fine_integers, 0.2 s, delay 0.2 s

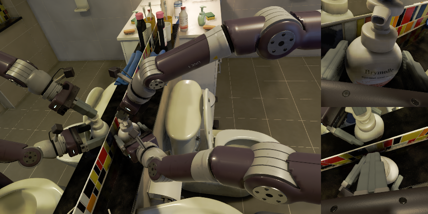R 749 -104 152, 63 -7 -77, -13 -99 -1, 0. L 743 -104 58, 68 -69 -23, -71 -70 -2, 82. Camera 484 322 616, 21 -69 -69, -98 -17 -13
74860,-10399,15184,29238,-1921,10438,0,74276,-10434,5771,19756,-8489,15810,8216

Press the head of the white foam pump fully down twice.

74851,-10433,14479,29313,-1915,10153,42,74277,-10437,5616,19840,-8377,15623,5328
